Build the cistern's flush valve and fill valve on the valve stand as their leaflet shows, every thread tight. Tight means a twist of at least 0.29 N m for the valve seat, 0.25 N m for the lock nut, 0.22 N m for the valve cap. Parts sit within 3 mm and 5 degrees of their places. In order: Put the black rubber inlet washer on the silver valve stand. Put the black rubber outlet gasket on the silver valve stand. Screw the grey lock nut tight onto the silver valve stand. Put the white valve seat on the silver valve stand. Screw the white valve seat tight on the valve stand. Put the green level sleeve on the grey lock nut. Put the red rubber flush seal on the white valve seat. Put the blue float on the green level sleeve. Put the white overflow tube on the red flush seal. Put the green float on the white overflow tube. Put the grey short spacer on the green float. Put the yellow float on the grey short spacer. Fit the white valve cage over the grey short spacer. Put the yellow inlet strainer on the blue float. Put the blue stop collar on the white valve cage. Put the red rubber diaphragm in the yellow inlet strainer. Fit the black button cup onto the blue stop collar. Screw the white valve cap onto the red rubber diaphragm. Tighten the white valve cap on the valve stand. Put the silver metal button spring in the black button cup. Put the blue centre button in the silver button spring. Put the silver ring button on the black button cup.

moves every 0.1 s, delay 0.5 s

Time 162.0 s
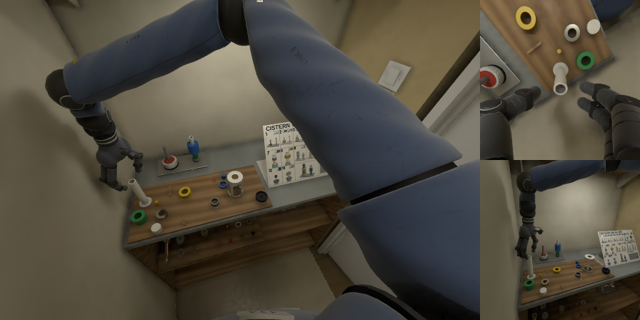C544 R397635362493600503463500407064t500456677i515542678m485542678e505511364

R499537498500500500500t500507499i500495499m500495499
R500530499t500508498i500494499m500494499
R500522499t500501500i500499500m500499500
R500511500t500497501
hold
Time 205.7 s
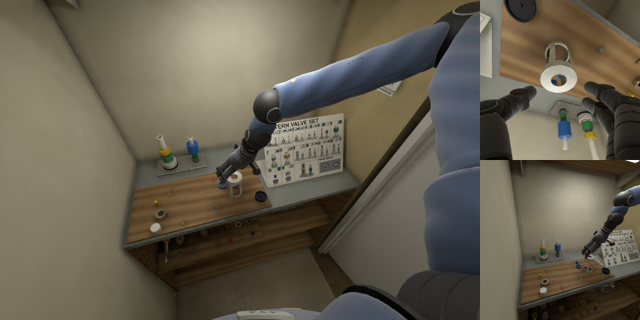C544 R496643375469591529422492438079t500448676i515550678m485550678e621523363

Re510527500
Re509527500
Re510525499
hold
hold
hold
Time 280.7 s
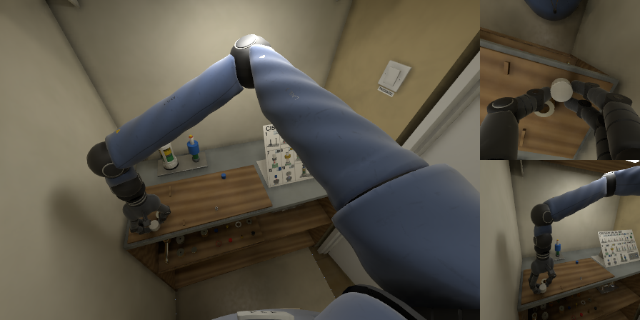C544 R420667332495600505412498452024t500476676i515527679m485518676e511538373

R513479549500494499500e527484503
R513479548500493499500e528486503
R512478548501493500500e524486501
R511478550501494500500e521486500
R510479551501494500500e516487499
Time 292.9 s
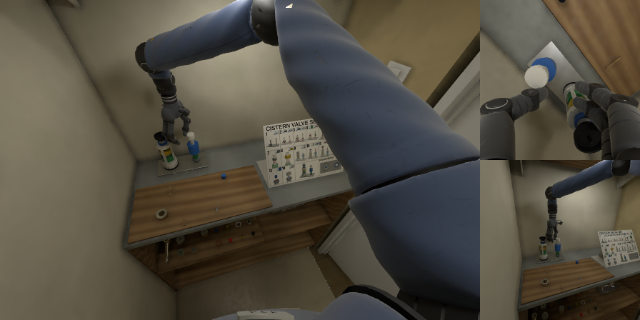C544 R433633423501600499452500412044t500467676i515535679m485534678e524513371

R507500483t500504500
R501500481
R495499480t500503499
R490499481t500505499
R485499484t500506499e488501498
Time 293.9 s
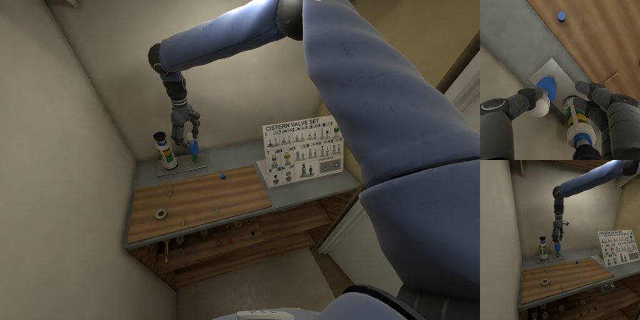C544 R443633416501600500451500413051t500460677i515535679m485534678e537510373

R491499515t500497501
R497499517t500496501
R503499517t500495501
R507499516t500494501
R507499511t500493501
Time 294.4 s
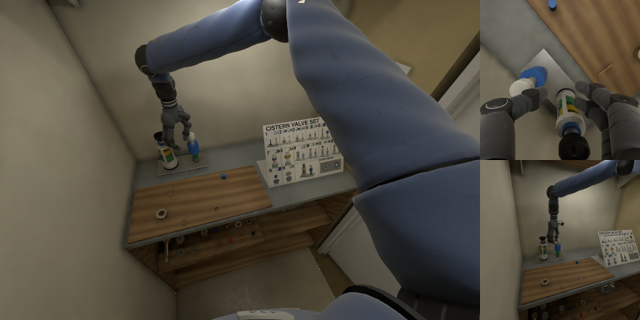C544 R434633415501600499452500412043t500468676i515535679m485534678e528511372

Rt500493501
Rt500495501
hold
hold
Rt500501500
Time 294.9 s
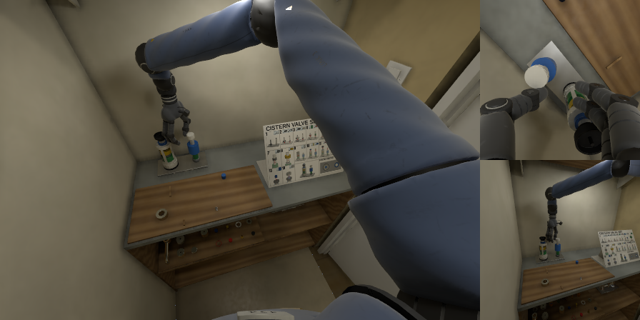C544 R433633424501600499452500412044t500467676i515535679m485534678e524514371

R503499500
R511498503t500502500
R517498503e511498502
R519498500t500502499
R518498494
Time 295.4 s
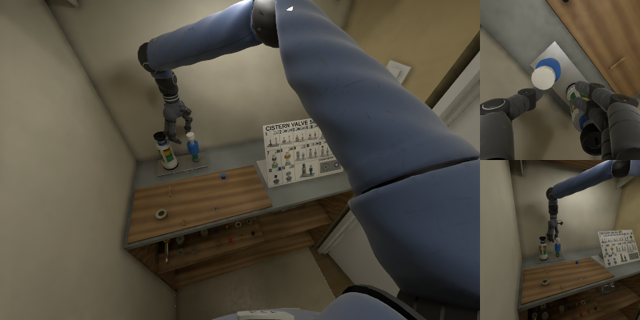C544 R434633425501600499452500412051t500461677i515535679m485534678e524514371

R515498487t500503499
R511499483
R505500480t500504499
R499500480t500505499
R493499480
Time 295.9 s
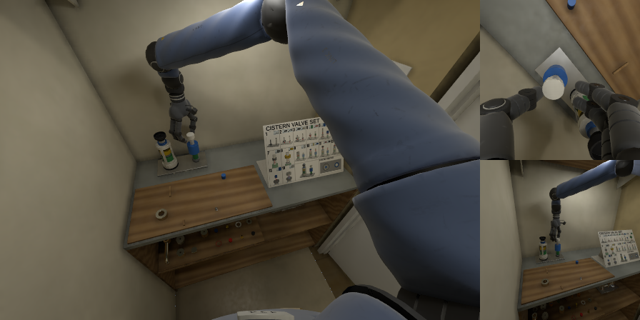C544 R440633426501600500452500412050t500462677i515535679m485534678e530512372

R487499483t500506499
R482498486
R478498492t500505500
R477499499
R480500505e478505497
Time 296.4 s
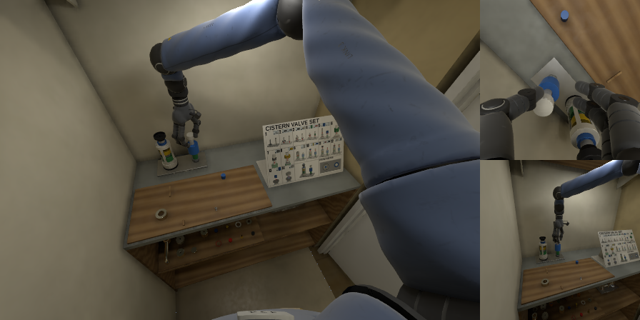C544 R444633417501600500452500412050t500462677i515535679m485534678e538510373

R484500509t500498501e479506497
R489499513t500497500e482505497
R494500517t500496500e486507498
R500499518
R505500517t500494501
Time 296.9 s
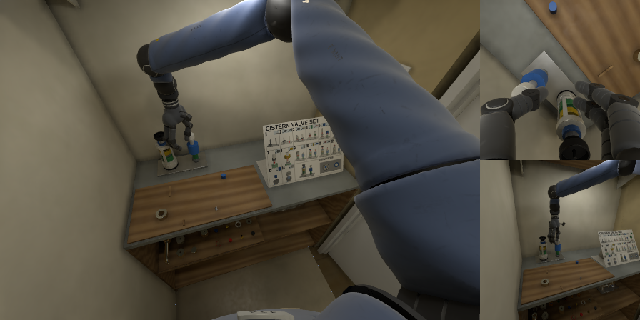C544 R435633414501600500452500412043t500468676i515535679m485534678e532511372

R511499515t500493501
R517499512t500493501
R520498506t500494501
R521498499t500496501
R518498493
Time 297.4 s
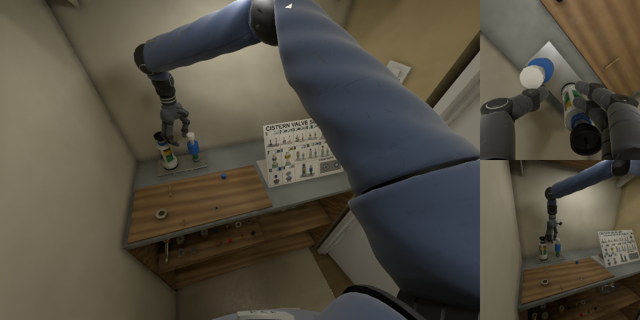C544 R432633422501600499452500412043t500469675i515535679m485534678e524513371

R515499488t500501500
R512499489t500503500
R510499496t500504499
R502499505
R491499512
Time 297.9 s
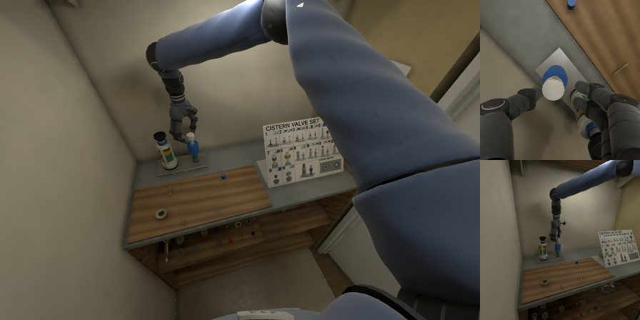C544 R441633426501600500452500412051t500460677i515535679m485534678e530512372

R487499511
R492499505
hold
hold
hold
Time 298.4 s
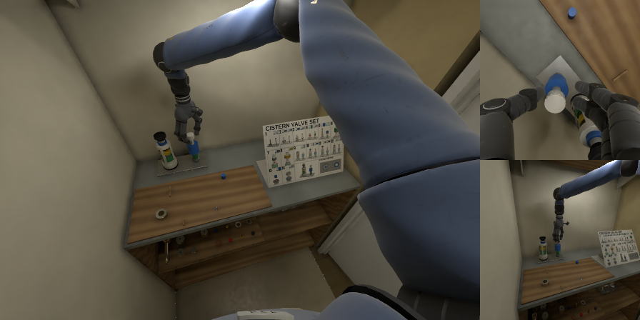C544 R445633425500600500452500412048t500464676i515535679m485534678e536511373

hold
R500500501502500503500t500502500i500498499m500499500
R502501502503500506500i500497499m500498500
R503500501503500506500i500498499m500499500
Rt500502500i500498500m500499500
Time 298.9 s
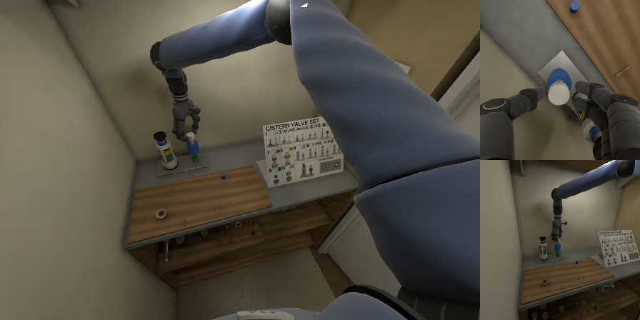C544 R442633427501600499452500412048t500464676i515535679m485534678e532513373

Rt500499500i500501500m500501500
Rt500502500i500498500m500498500
Rt500503500i500497500m500497500
Rt500511500i500489500m500489500
Rt500511500i500489500m500489500
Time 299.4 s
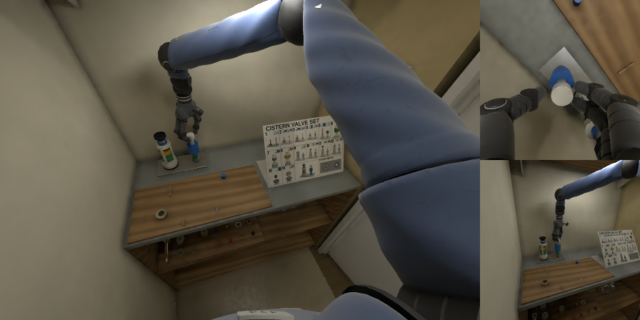C544 R443634428494600503452500412044t500466676i515532678m485533678e539513374

Rt500511500i500489500m500489500
Rt500503499i500497499m500498499
Rt500514494i500489496m500490496
Rt500525488i500481492m500482492
Rt500528487i500478491m500479492
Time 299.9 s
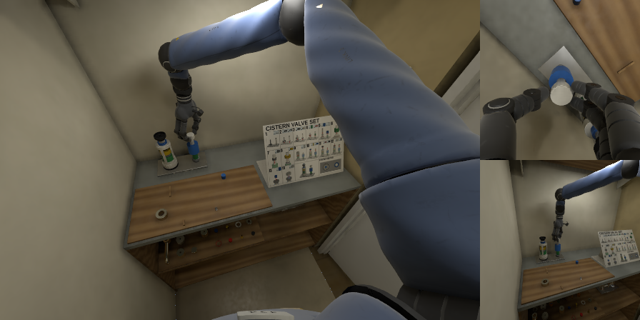C544 R443634428494600503452500412031t500473676i515526678m485526678e540513374

Rt500528487i500477491m500478492
hold
hold
hold
hold
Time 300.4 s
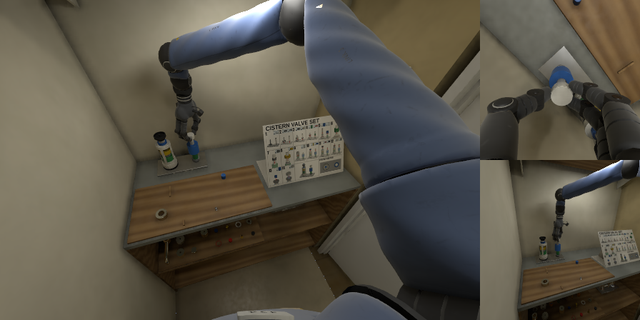C544 R443634428494600503452500412024t500477676i515523678m485523677e540513374

hold
R498497498
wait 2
R499497498500507500500e496502500
R499497498500514500500
R499497498500518500500
R499497498500518500500
R499497498500518500500
R499497498500518500500
R499497498500518500500
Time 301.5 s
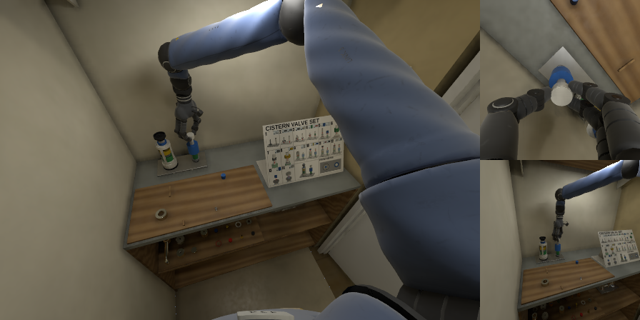C544 R443634428494600503446500416024t500476676i515523677m485523677e540513374

R499497497501517499500
R499497497501517499500
R498497498500518500500e495506501
R499497498500518500500
R499497498500517500500
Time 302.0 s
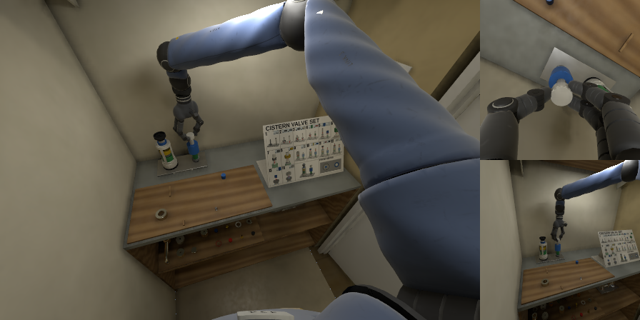C544 R443634428496600504422499438024t500476676i515523677m485523677e541516375

R499498498500518500500
R499498498500518500500e492500499
R498497498500518500500e489493497
R498497497500516499500
R498498498500510500500
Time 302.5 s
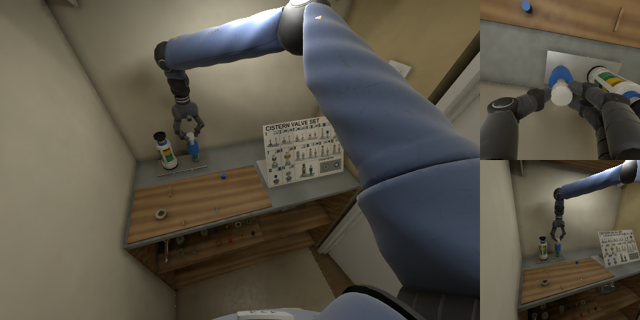C544 R443634427498600506406500466024t500476676i515522677m485523677e540519376

hold
R499497498
hold
hold
Rt500515495i500489497m500489497
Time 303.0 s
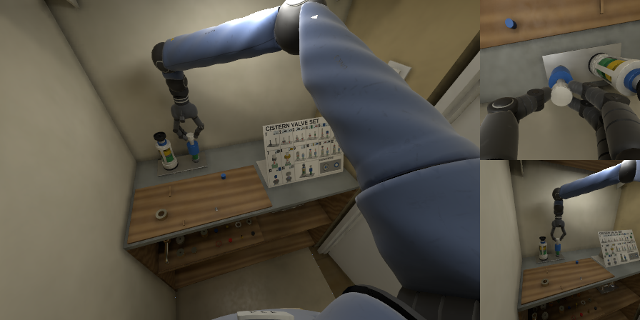C544 R443635427500600506400500497024t500476676i515522677m485523677e538518375

Rt500501500i500500501m500500501
Rt500499500i500501500m500501500
Rt500498499i500502499m500502499
Rt500498499i500503499m500504499
Rt500493500i500509500m500508500
Rt500490500i500509500m500509500
Rt500493500i500507500
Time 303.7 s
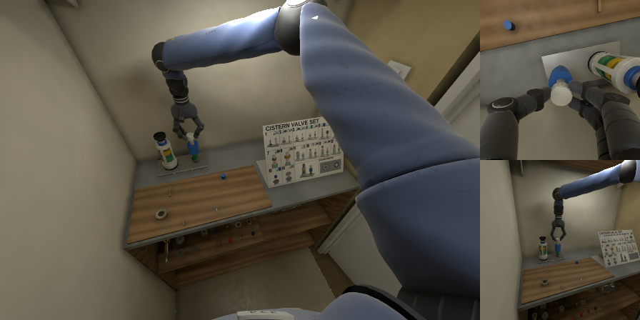C544 R443634427499600506400499498026t500475676i515523678m485524678e538519375

Rt500497500m500503500
hold
R500499499500496499500
R500499499500490499500
R499498499499485500500
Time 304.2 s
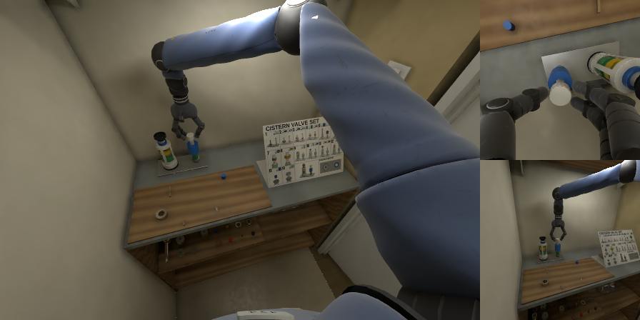C544 R443634427499600506400499498042t500467676i515531678m485531678e538519376

R499498499499483500500e496496498
R499498500499483500500
R499497499499483500500
R499497499499483500500
R499499499500483499500
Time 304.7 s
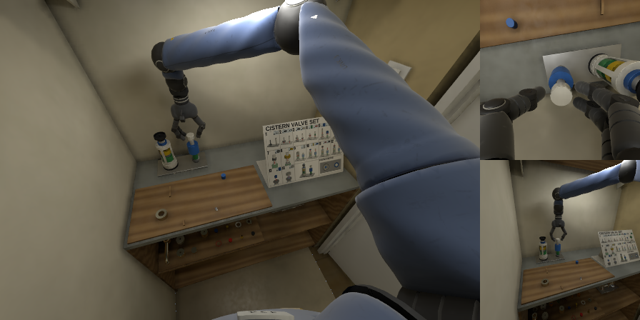C544 R443634427500600506400500491048t500464676i515534678m485534678e538518375

R499499499500484499500
R498498499499484500500
R499498499499483500500
R499498499499483499500e490494496
R499498499500483499500
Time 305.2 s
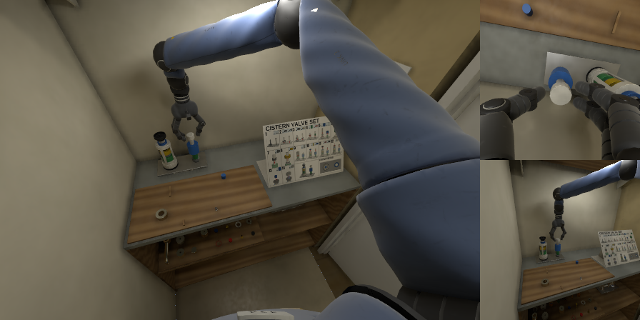C544 R443633427498600503408499460048t500464676i515534678m485534678e537515374

R498498499500483499500
R499500498499484499500
R499499498499484499500
R499498499500483499500
R499497499500483499500
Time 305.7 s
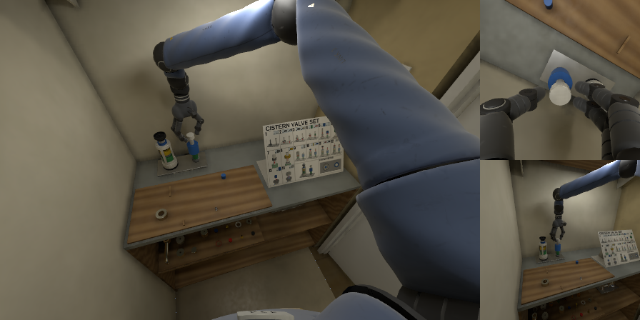C544 R443634428498600501425500434048t500464676i515534678m485534678e535512373

R499498496500487499500
R497499492
R499499489
R506498487500500500500
R510498485
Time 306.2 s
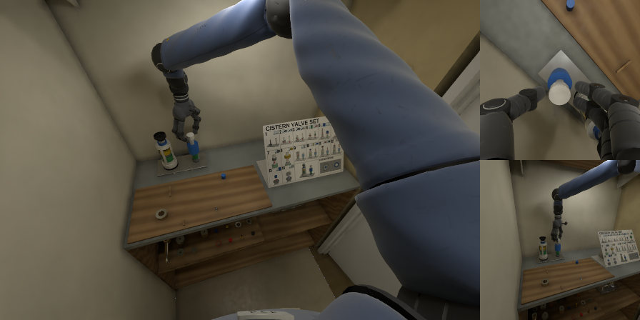C544 R442634428500600500449500414048t500464676i515534678m485534678e531509371

R509499481t500503500
R503499479t500504500e506498500
R496499480t500504500e499498499
R489499483
R484499486t500503499
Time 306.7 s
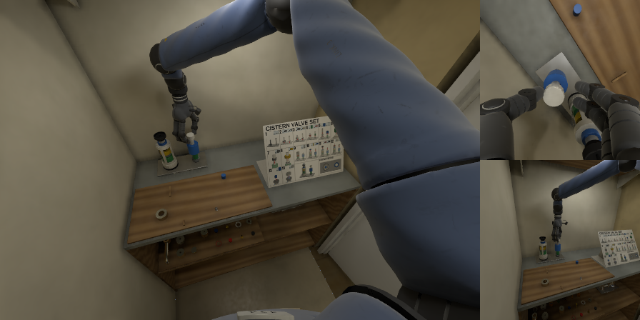C544 R443633424501600500460500408050t500461677i515534678m485534678e532506370

R480499491
R478499497
R479500503
R482500509t500497501
R487500514t500496501
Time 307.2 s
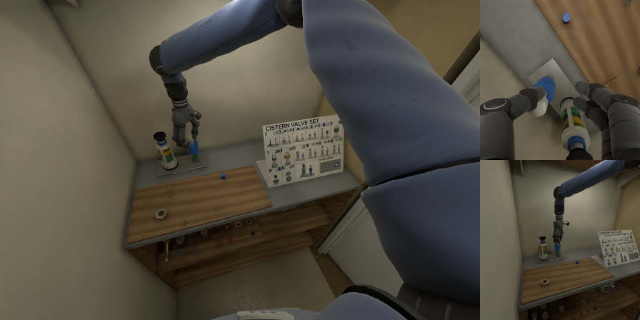C544 R444633415501600500459500409049t500463677i515534678m485534678e535504370

R492499517
R494499514t500494501
R492499508t500493501
R497499508t500495501
R507498518t500499500
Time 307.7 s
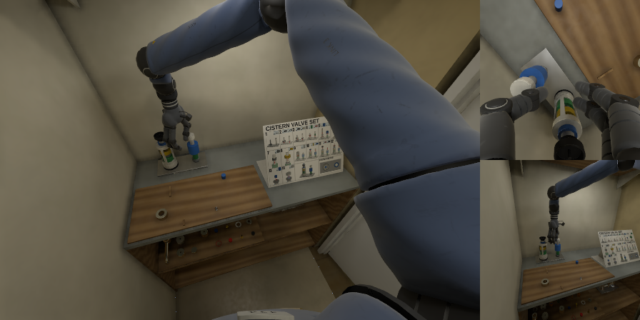C544 R434634415501600500460500409044t500468676i515534678m485534678e527506370

R521499521t500501500e507502503
R531500513
R527499503
R514499499t500501500
hold
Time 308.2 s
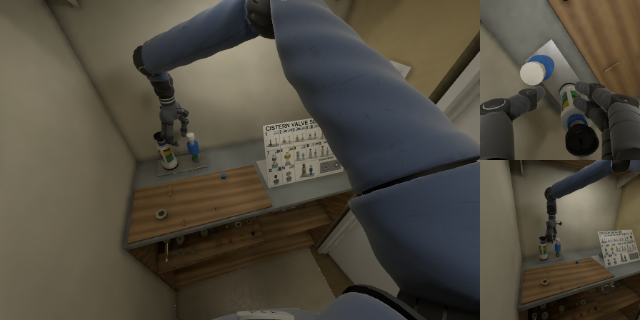C544 R431634421501600499460500408049t500463677i515534678m485534678e521509369

R498499498
hold
hold
hold
R501499499
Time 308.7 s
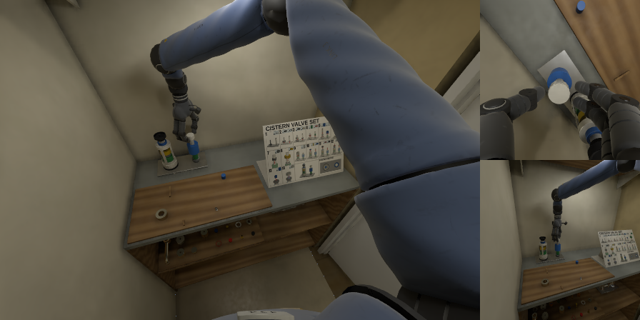C544 R442634428500600500460500408048t500463677i515534678m485534678e529508370

hold
hold
hold
R500501500502500503500t500502500i500499500m500499500
R501502501503500507500t500505499i500497500m500497500
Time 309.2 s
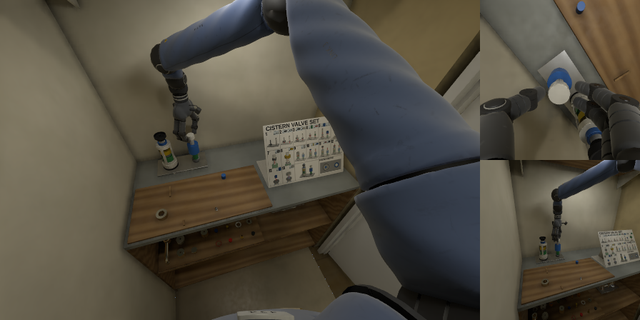C544 R442634428501600500460500408048t500464677i515534678m485534678e530508370

R502501501t500501500i500499500m500499500
Rt500504499i500497500m500497500
Rt500499500i500500501m500500501
R498498499
Ri500501500m500501500
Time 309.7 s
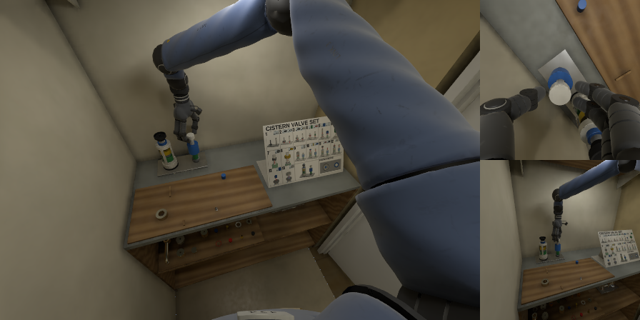C544 R443635428498600501460500408046t500465677i515534678m485534678e532508371

hold
Rt500508501i500491500m500491500
Rt500511501i500488500m500488500
Rt500512500i500488500m500488500
Rt500502499i500499499m500499499
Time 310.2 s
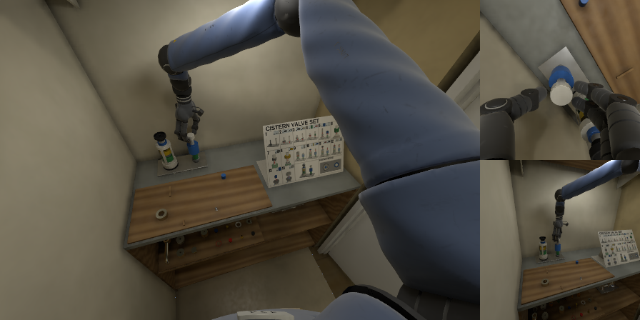C544 R443635428495600502460500408043t500467676i515532678m485532678e536509372

Rt500507496i500494497m500495497
Rt500518492i500486494m500487494
Rt500527487i500477491m500479491
Rt500526488m500480492
Rt500526489i500477492m500479493
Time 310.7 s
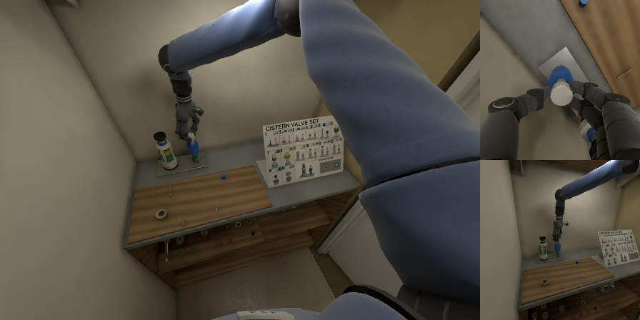C544 R443635428494600502460500408027t500475677i515525679m485524679e537508372

Rt500526489
hold
hold
hold
hold
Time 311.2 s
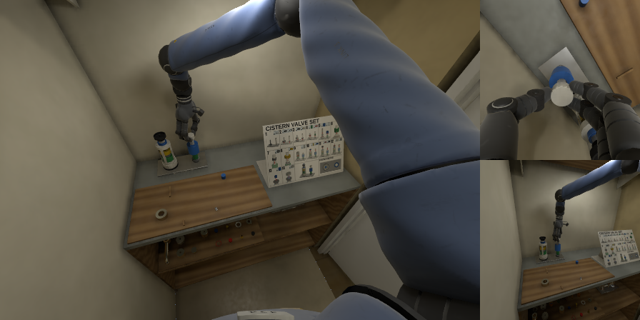C544 R443635428494600502460500408024t500477675i515524677m485522677e537509372

hold
R498497499
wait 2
R498497498501507500500
R499497498501514500500
R499496498500518500500
R499496498500518500500
R499496498500518500500
R499496498501517500500e498505501
R499497498501518500500
R499496498500518500500
R499496499500517500500
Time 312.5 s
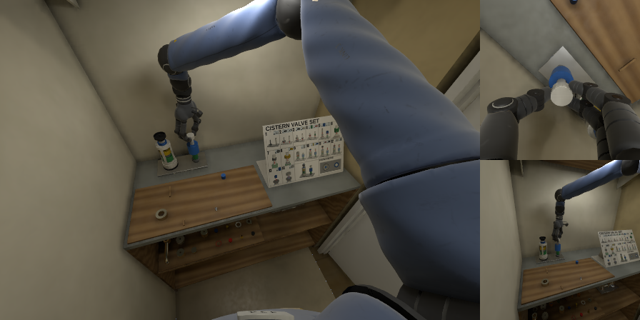C544 R443635428495600503445500416024t500477676i515523678m485522677e538510373

R499496499500517500500
R500496498500518500500
R500496498500518500500
R500496499501518499500
R500496499500518499500
